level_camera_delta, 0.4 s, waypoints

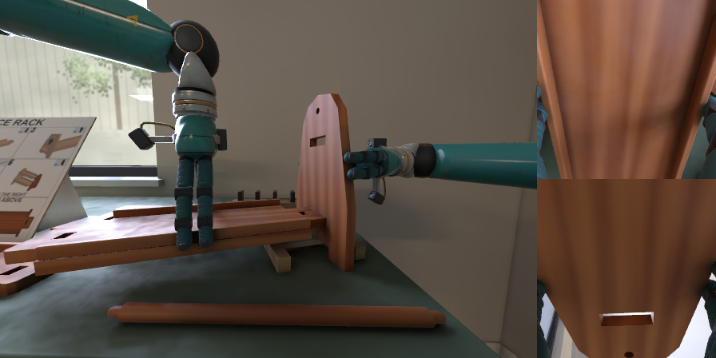R 100 6 324, -97 3 -26, 26 0 -97, 126, tips 0 -81 142, 12 79 143, -12 75 146. L -104 85 272, 1 100 2, -26 -2 97, 126, tips 0 76 145, 12 -78 144, -12 -78 144. Base. Head -9 6. Camera 158, 0 10 99, 100 0 0

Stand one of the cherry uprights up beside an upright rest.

R500500499501500500500t500529508i500479507m500476506 L518498504499501501495t500471507i500516506m500528508 B500500500
